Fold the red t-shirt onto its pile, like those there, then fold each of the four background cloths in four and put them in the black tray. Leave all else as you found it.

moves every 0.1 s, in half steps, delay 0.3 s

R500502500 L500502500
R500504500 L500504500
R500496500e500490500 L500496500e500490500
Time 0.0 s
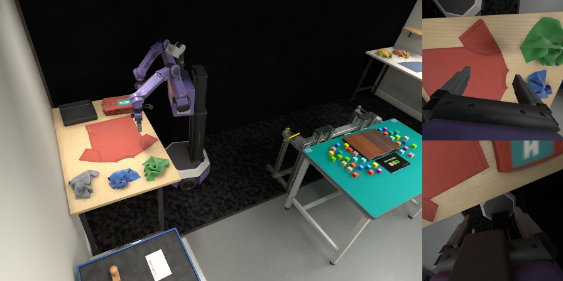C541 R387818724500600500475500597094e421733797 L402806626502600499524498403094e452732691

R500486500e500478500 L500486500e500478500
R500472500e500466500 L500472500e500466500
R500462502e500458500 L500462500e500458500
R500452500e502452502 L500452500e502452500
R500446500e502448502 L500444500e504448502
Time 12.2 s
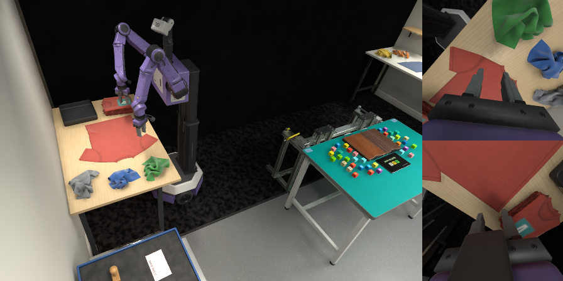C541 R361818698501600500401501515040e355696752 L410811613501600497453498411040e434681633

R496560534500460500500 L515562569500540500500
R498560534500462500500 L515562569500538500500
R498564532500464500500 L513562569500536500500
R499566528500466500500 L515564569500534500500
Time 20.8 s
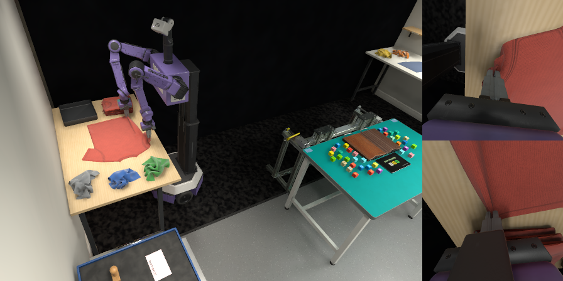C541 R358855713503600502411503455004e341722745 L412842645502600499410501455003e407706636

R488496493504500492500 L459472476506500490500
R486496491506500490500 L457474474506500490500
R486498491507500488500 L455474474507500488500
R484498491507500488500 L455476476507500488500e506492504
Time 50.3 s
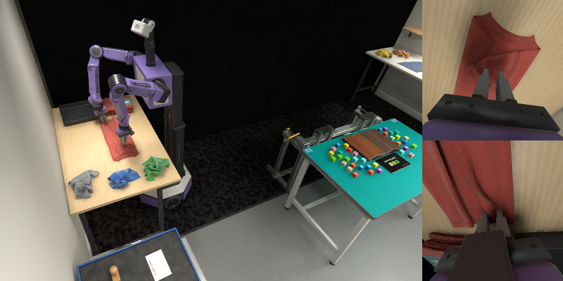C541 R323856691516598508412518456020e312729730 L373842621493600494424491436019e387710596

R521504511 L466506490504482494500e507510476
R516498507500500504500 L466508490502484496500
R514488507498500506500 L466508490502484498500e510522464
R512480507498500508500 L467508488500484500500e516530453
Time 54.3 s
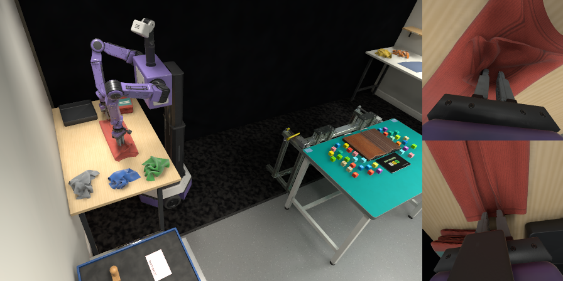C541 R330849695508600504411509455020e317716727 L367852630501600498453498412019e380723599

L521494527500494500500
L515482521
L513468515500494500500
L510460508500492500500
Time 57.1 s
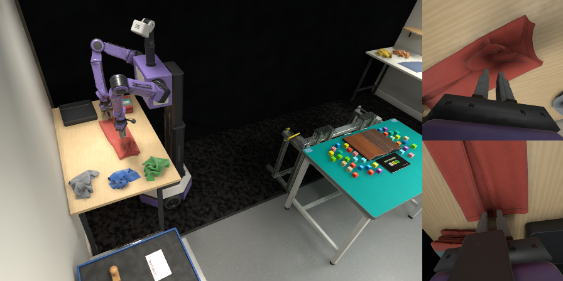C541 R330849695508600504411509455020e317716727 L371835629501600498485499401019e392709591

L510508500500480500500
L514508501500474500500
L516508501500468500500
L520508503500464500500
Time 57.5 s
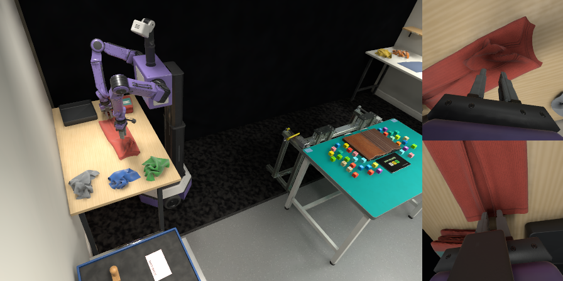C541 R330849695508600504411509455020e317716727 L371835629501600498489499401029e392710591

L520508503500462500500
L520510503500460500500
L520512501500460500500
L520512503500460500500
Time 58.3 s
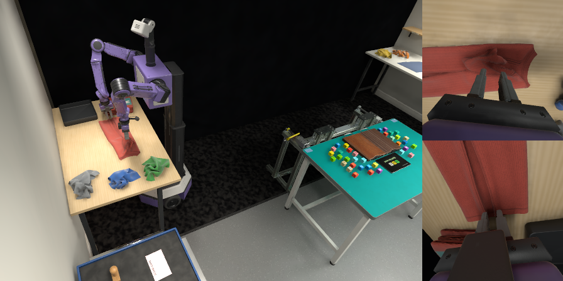C541 R330849695508600504411509455020e317716727 L377836629502600499533498406029e394713586

L514514501500460500500
L516516501500460500500
L514518503500460500500
L514518503500460500500
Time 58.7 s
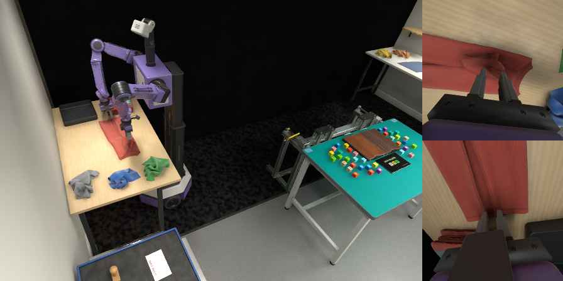C541 R330849695508600504411509455020e317716727 L380837629502600500555499417029e396717582

L512518503500460500500
L512520503500460500500
L512520503500464500500
L510520502500468500500
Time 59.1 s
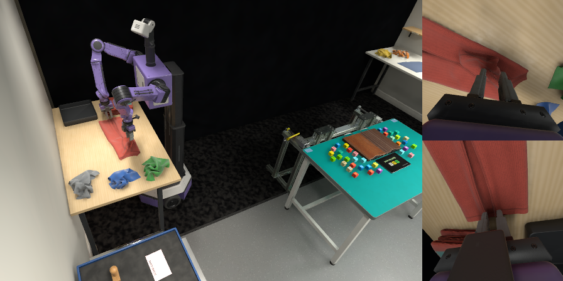C541 R330849695508600504411509455020e317716727 L382839629502600500574499433029e397721579

L508516500500474500500
L506514500500480500500
L504510500500488500500
hold
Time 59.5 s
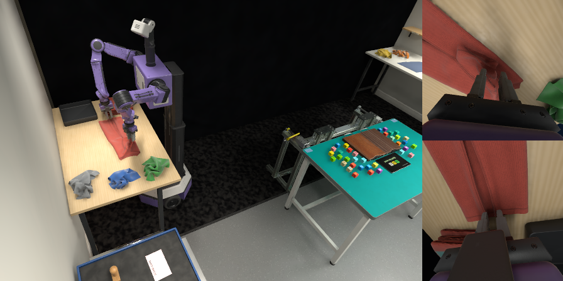C541 R330849695508600504411509455020e317716727 L384841629502600500587498450029e398726576

hold
hold
L500520502
L500534506
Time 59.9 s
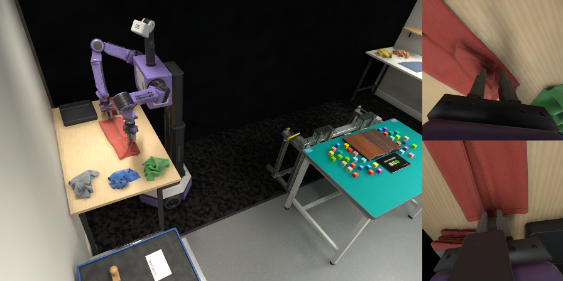C541 R330849695508600504411509455020e317716727 L385842629502600501590498457029e399727575

L502544508
L502544508
L502544506
L502542506
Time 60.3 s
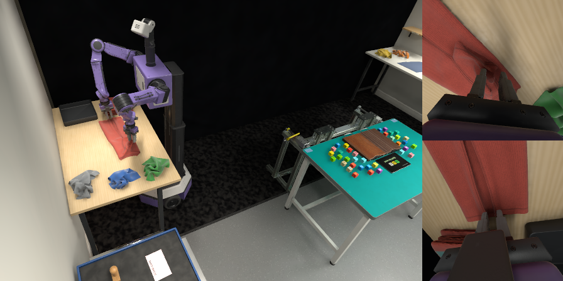C541 R330849695508600504411509455020e317716727 L385846630502600501590498457029e397731576

L504532504
hold
hold
hold
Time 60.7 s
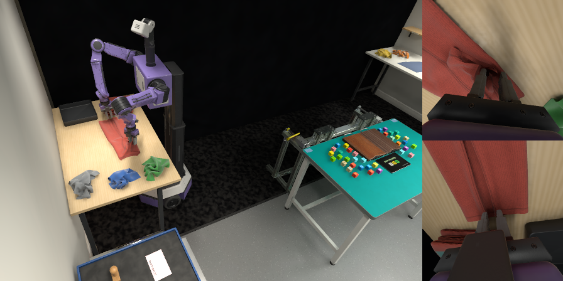C541 R330849695508600504411509455020e317716727 L385852631502600501590498457029e394736577

L500506500500500500492
hold
hold
L500508500500500500492
hold
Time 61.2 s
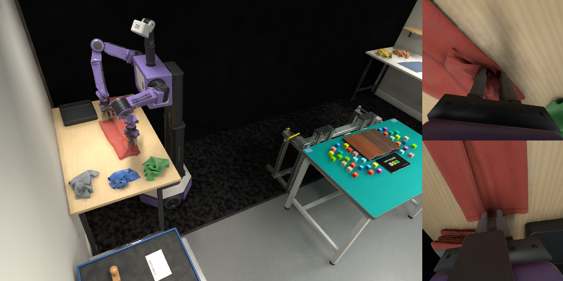C541 R330849695508600504411509455020e317716727 L386853631502600501590498457022e394737577

L502506500500500500494
hold
L500506500500500500497
hold
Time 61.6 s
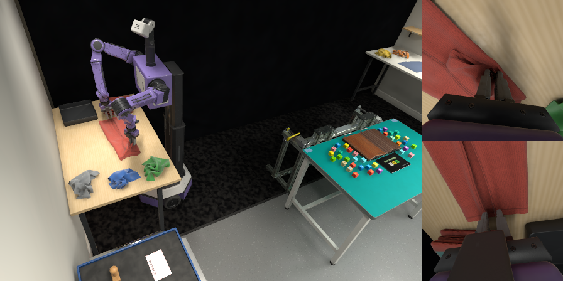C541 R330849695508600504411509455020e317716727 L385853631502600501590498457007e394737577

hold
hold
L500506500500500500497
hold
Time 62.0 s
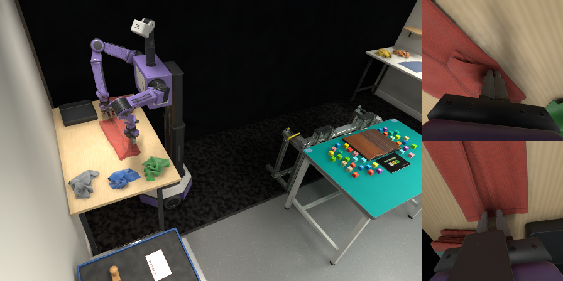C541 R330849695508600504411509455020e317716727 L385853631502600501590498457003e394737577

hold
L496494496
L493480490
L491472488
L491472488
L489472487
L489474489
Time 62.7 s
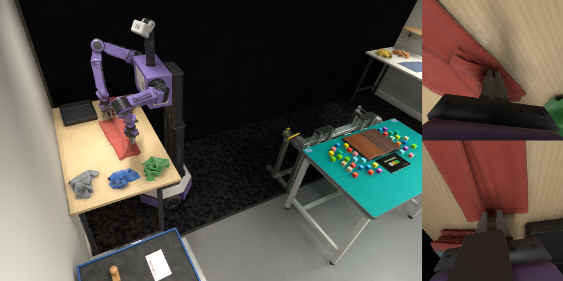C541 R330849695508600504411509455020e317716727 L384849629502600501590499457003e395733576

L492484494
hold
L498502498
hold
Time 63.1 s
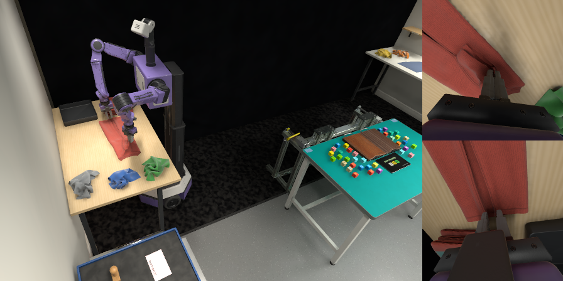C541 R330849695508600504411509455020e317716727 L383844628502600501590498457003e398727576

hold
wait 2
L496498498500498500500
L492488496500496500500
L485476489500494500500
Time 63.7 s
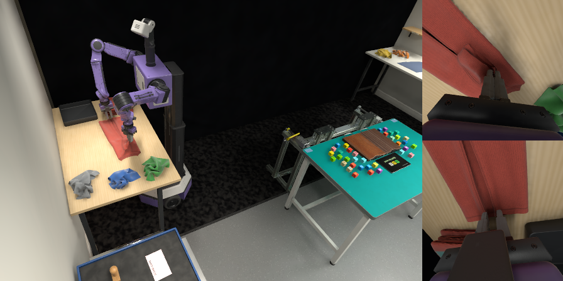C541 R330849695508600504411509455020e317716727 L382843627502600501590498457003e398727576

L481468485500494500500
L475458481500492500500
L469452478500490500500
L465452474500490500500
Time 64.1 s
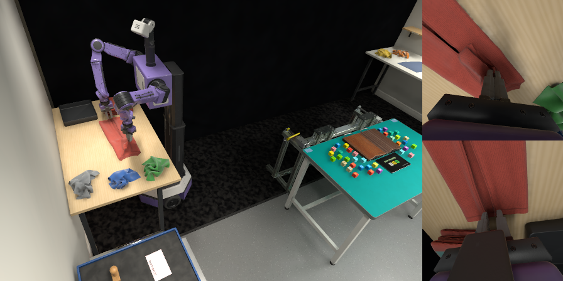C541 R330849695508600504411509455020e317716727 L381840626502600501591498459003e401723575

L463456474500488500500
L461460472500488500500
L457462472500486500500
L453464470500484500500
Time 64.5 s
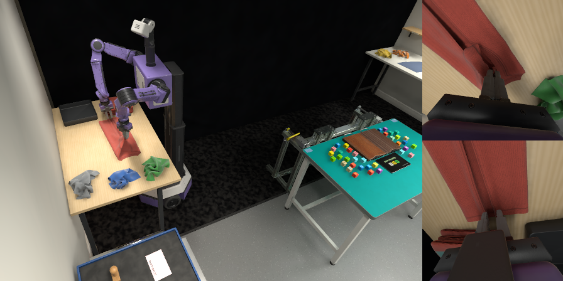C541 R330849695508600504411509455020e317716727 L375831622502600501593499464003e407716574

L452464468500482500500
L448466465500482500500
L446470465498482500500
L446476465500484500500
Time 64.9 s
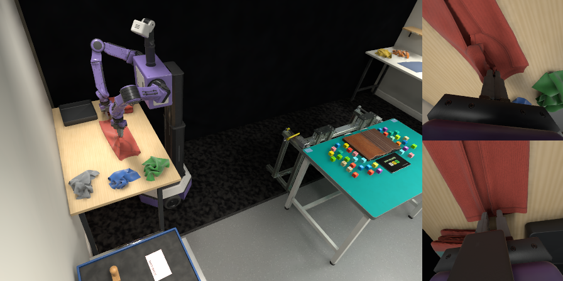C541 R330849695508600504411509455020e317716727 L368823617502600501596499472003e411713573

L444482465500488500500
L444490465500492500500
L444498467
L444506467
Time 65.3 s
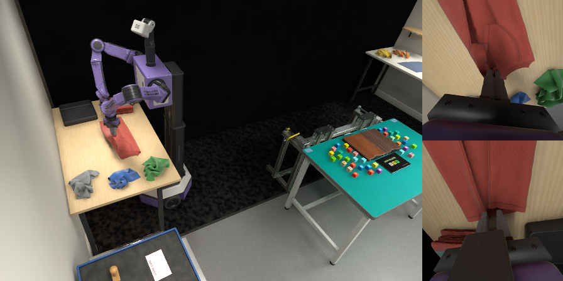C541 R330849695508600504411509455020e317716727 L358817611502600502598498482003e412712573

L444514465
L444522463
L444528465
L448532467
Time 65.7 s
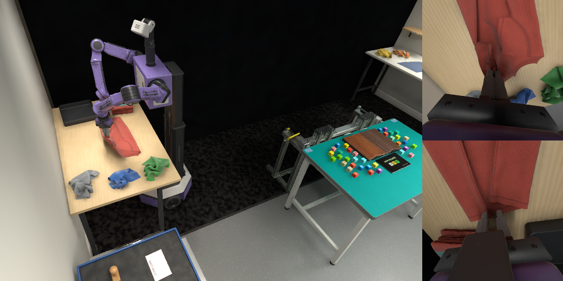C541 R330849695508600504411509455020e317716727 L348816605502600502599498485003e408714574

L453532472
L463530478
L471528485
L482520491
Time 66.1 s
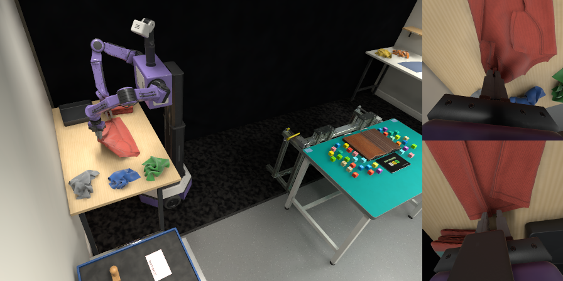C541 R330849695508600504411509455020e317716727 L339820599502600502599498485003e403719575

hold
L498508498
hold
hold
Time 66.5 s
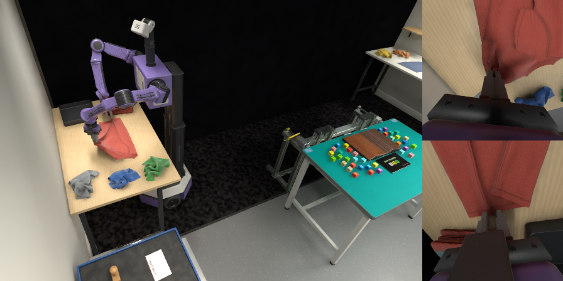C541 R330849695508600504411509455020e317716727 L334823597502600502599498485003e400722576

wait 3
L508502504
L516498509
L525496513
L533494518500502500500
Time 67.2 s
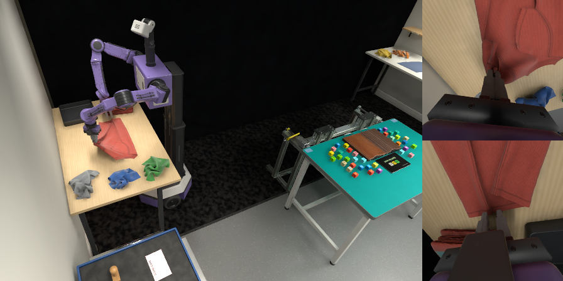C541 R330849695508600504411509455020e317716727 L334823597502600501599498485003e400722576

L539494522500504500500
L545498524500506500500
L547502524
L547504524500506498500
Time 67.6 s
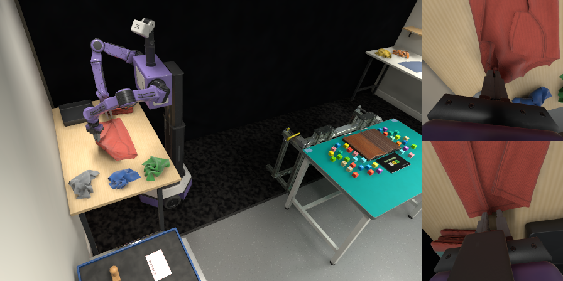C541 R330849695508600504411509455020e317716727 L339821599501600501599499484003e403719575

L547508524500506498500
L545512524500508498500
L545522522500508500500
L543530520500508500500
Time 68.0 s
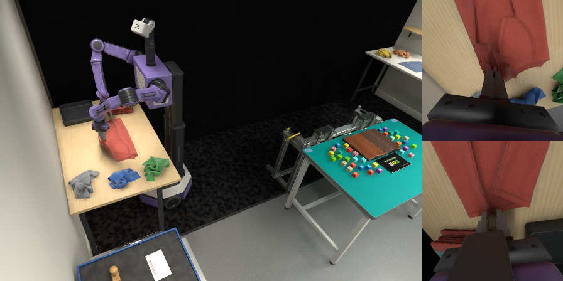C541 R330849695508600504411509455020e317716727 L347821603502600501598499480003e407717573

L543538522500508500500
L541544524500510500500
L541546524500510500500
L539546524500510500500
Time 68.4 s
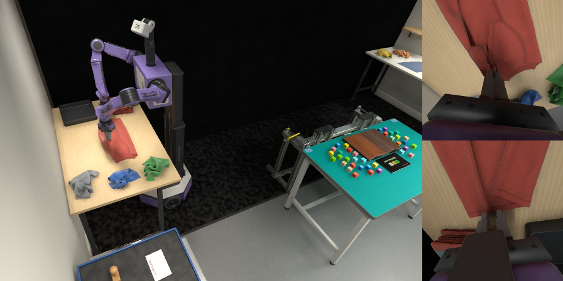C541 R330849695508600504411509455020e317716727 L355824607502600501597498475003e409717573

L539544522500510500500
L537544520500510500500
L535542520502510500500
L535542518500508500500
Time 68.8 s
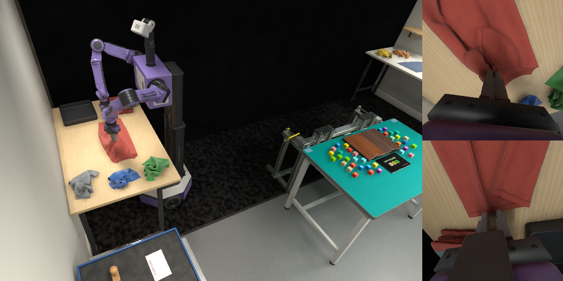C541 R330849695508600504411509455020e317716727 L362832611502600501595498469003e407719573

L535544518500508500500
L533544518500508500500
L531546518500508500500
L531546516500508500500
